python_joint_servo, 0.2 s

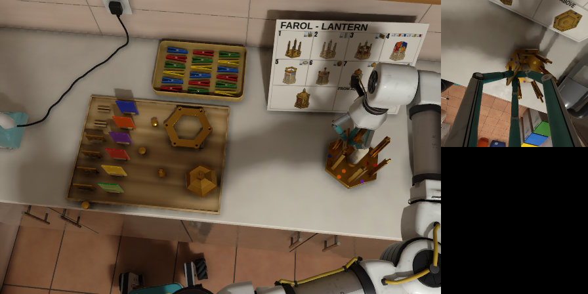R joints 69 91 -67 74 -91 91 -85, 402 -667 1067, 0 -1 -100, -36 -93 1, 0, tips 0 -7 199, 4 4 199, -5 4 198. Torso joints 463. Base. Camera 63 -264 2041, 36 -6 -93, -16 -99 0
arm.servo_j([1.201, 1.581, -1.172, 1.292, -1.592, 1.588, -1.491])
arm.gripper.move(0.000)
arm.move_thumb(0.000, -0.007, 0.199)
arm.move_index(0.004, 0.004, 0.199)
arm.move_middle(-0.005, 0.004, 0.198)
torso.move(0.463)
base.move(0.000, 0.000, 0.000)

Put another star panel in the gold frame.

arm.servo_j([1.189, 1.583, -1.182, 1.294, -1.585, 1.566, -1.491])
arm.gripper.move(0.007)
arm.move_thumb(0.000, 0.006, 0.194)
arm.move_index(-0.010, -0.006, 0.192)
arm.move_middle(0.010, -0.005, 0.191)
